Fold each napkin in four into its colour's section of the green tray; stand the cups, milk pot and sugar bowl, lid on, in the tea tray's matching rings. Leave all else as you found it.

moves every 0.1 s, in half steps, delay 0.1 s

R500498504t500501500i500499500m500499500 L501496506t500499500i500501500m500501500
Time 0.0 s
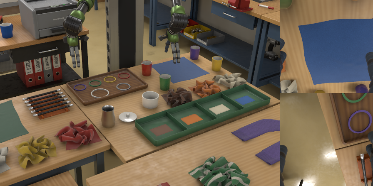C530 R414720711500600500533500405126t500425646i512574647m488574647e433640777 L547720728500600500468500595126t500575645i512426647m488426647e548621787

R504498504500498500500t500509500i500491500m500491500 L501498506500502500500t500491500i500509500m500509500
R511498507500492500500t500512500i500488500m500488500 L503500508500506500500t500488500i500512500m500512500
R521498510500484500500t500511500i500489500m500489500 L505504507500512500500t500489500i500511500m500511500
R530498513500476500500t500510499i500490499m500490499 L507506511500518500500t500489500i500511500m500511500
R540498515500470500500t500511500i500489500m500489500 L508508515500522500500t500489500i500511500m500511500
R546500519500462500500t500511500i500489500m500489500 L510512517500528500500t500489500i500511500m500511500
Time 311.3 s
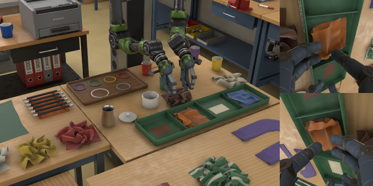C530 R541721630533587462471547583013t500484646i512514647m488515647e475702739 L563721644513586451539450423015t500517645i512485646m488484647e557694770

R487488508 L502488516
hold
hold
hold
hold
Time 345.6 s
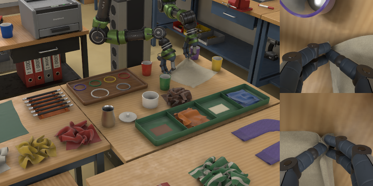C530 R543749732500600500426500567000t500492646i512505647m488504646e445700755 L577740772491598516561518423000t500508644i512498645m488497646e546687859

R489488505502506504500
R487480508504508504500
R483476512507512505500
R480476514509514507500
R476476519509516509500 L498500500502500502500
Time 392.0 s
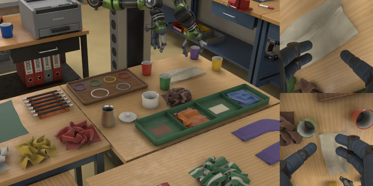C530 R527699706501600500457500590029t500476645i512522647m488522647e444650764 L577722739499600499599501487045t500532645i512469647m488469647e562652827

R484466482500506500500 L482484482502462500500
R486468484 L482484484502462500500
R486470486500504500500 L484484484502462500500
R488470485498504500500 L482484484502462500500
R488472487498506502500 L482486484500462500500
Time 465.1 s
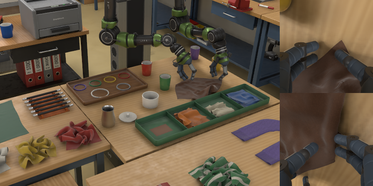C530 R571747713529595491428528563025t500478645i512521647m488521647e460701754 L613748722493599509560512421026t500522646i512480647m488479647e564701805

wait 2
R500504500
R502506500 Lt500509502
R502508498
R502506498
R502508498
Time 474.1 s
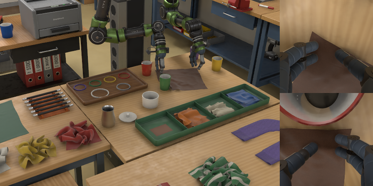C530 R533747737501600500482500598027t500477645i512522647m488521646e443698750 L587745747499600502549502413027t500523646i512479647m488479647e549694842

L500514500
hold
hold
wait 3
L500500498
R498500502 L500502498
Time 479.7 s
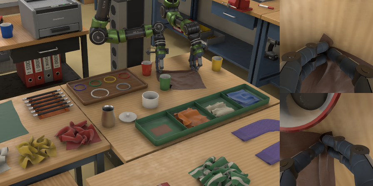C530 R532749740500600500484500599001t500488645i512502647m488509646e444698749 L585749747500600500549500413000t500510647i512494648m488494648e550694844

Rt500508497i500496497m500494498 Lt500492496i500507497m500506497
Lt500488495i500509496m500508496
Lt500488495i500510496m500509497
Rt500511495i500492496m500493497 Lt500483492i500513494m500512495
R498504500t500515493i500488494m500490495 L498508504t500479490i500517492m500515493
L498506504t500479489m500515493
R498502500m500491496 L498504504
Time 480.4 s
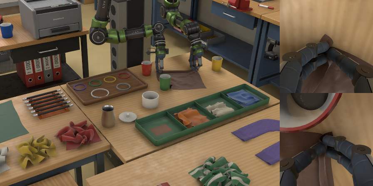C530 R532749740500600499484501599000t500490644i512503646m488505645e444698749 L585749747500600500549500413000t500510646i512495647m488496647e550694844

hold
hold
Lt500483491
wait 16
R498500500500498500500 L501502506500498500500
R500498500500494500500 L499498512500496500500
R500494500500490500500 L498496520500492500500
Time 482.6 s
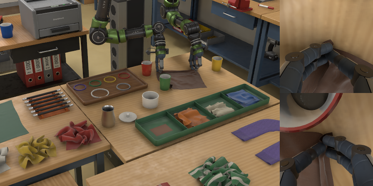C530 R532749740500600500484500599000t500490644i512503646m488505645e444698749 L585749747499600501549501413000t500506645i512501645m488496647e550694844

R500488502500486500500 L495490527498488498500
R500484502500484500500 L492486535498484498500
R500482504502482500500 L491484539500480498500
R499484506504480500500 L489486544502480500500
R499484506506480501500 L487486544504480502500
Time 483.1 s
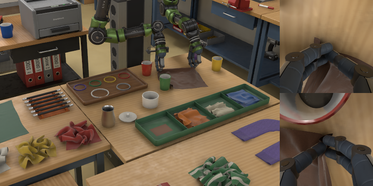C530 R532747740500600500474500596000t500491644i512503646m488504644e442698749 L584747754500600500557500418000t500506645i512501645m488496647e549691850

R497486508506480501500 L485486544506480503500
R495486509508482503500 L485486542508480503500
R493486511508482503500 L483486542510480503500
R495484511511482505500 L483486542513482505500
R495484509515482506500 L481484541515484506500
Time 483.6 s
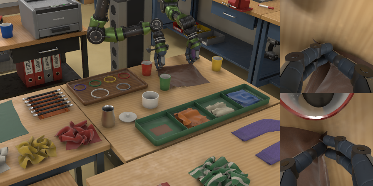C530 R532744742498600505461494592000t500491644i512503646m488504644e441697750 L581744762498600505568505427000t500505645i512501645m488496647e550688856

R497484508519482510500 L482482538519486510500
R497484506521484512500 L482482534521486512500
R498484504520486512500 L483484530521488512500
R498486502517488508500 L487486524517490508500
R500490502513492507500 L490490517513494507500
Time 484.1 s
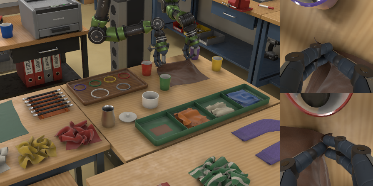C530 R531741744490598517452480585000t500491644i512503646m488503644e443698752 L577741770490598516574518435000t500505644i512501645m488496647e551688856

R498494502 L493494511509496505500
hold
hold
hold
hold
hold
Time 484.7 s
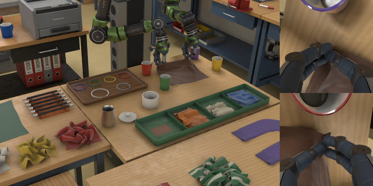C530 R531740744487597521450476583000t500491644i512503646m488503644e445699753 L576740771487597521575523438000t500505644i512501645m488496647e551689855

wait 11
R500498500
R500494500 L498494500
R500484500e500486500 L498484500e502484502
R500470500e498470500 L498470500e502470502
R498456500e498454500 L500456500e500454502
R498444500e500448500 L500444500e500446500
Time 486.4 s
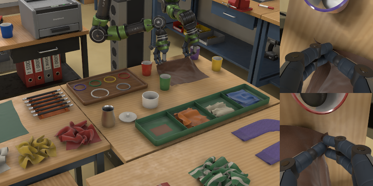C530 R531737744487597521450476583000t500491644i512503646m488503644e445697753 L576737771487597521575523438000t500505644i512501645m488496647e551687855

R498432500e502444500 L500432500e500444500
R500430500e502444500 L500430500e500442500
R500434500e502442500 L500434500e500442500
R500440500e500442500 L500440500e500442500
R500442500e500442500 L498442500e500442502
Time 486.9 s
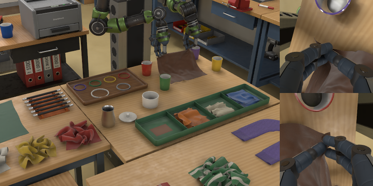C530 R531724744487597521450476583000t500491644i512503646m488503644e445686753 L576724771487597521575523438000t500505644i512501645m488496647e551676854

R500442500e500442500 L498442500e500442502
R500444500e498442500 L498444500e500442502
R498444500e498442500 L500444502e500442502
R498444500e498442500 L500444502e500442502
R498442500e498442500 L500442500e500442500
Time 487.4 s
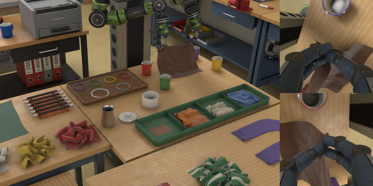C530 R531713744487597521450476583000t500491644i512503646m488503644e445674753 L576713772487597521575523438000t500505644i512501645m488496647e551665855

R500440500e500442500 L500440500e500442500
R500440500e500442500 L500440500e500442500
R500442500e500442500 L500442500e500442502
R500444502e498442500 L498444500e500442502
R498444502e498442500 L498444500e500442502
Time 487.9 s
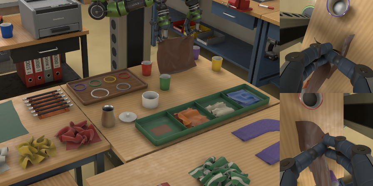C530 R531701744487597521450476583000t500491644i512503646m488503644e445663753 L576701771487597521575523438000t500505644i512501645m488496647e551653854

R498448500e498442500 L498448500e500442502
R498456500e496444500 L500456500e500444502
R500470500e498458500 L500470500e500458502
hold
hold
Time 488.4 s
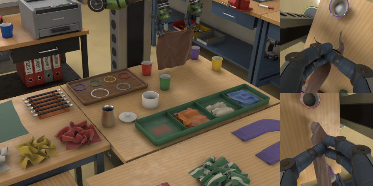C530 R531693744487597521450476583000t500491644i512503646m488503644e445652753 L576693771487597521575523438000t500505644i512501645m488496647e551642855

hold
hold
hold
hold
hold
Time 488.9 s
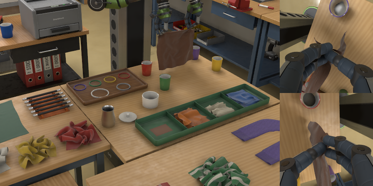C530 R531692744487597521450476583000t500491644i512503646m488503644e445651753 L576692771487597521575523438000t500505644i512501645m488496647e551641855

hold
hold
hold
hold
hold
